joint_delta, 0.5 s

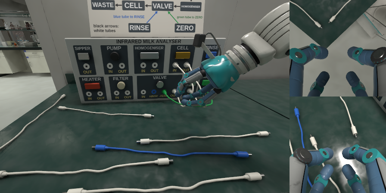R joints 101 63 -122 119 -138 5 7, 454 -136 139, 31 64 -70, 42 -76 -51, 22, tips 0 -17 123, 18 0 123, 0 18 124, -18 0 123. L joints 93 87 -61 126 -62 99 -26, 330 299 336, 0 0 -100, 0 -100 0, 40, tips 0 27 123, 27 0 123, 0 -27 123, -27 0 123. Torso joints 435. Base. Head -5 26. Camera 168 -8 279, 90 -7 -44, -8 -100 0

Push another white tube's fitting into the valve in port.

R491338445388476366451500t500500499i500500499m500500500r500500500 L500500500500500500500501t500500500i500500500m500500500r500500500 B500500500 E499500
